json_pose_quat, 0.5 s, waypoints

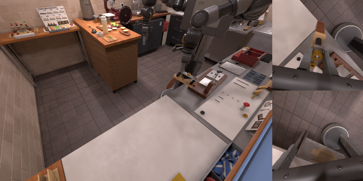R 433 -352 1184, 0 0 -100, -91 -42 0, 110. L 583 53 1144, 0 0 -100, -96 -29 0, 27. Base. Camera 1280 202 1580, -56 -43 -71, -61 79 0
{"right": {"position": [0.433, -0.352, 1.184], "rotation": [0.000, 0.842, -0.540, -0.001], "gripper": 0.110}, "left": {"position": [0.583, 0.053, 1.144], "rotation": [0.000, 0.804, -0.595, 0.001], "gripper": 0.027}, "base": [0.000, 0.000, 0.000]}

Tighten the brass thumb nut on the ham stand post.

{"right": {"position": [0.431, -0.350, 1.185], "rotation": [0.000, 0.842, -0.540, 0.000]}, "left": {"position": [0.580, 0.055, 1.146], "rotation": [-0.002, 0.804, -0.594, 0.001], "gripper": 0.000}, "base": [0.020, 0.000, -0.021]}
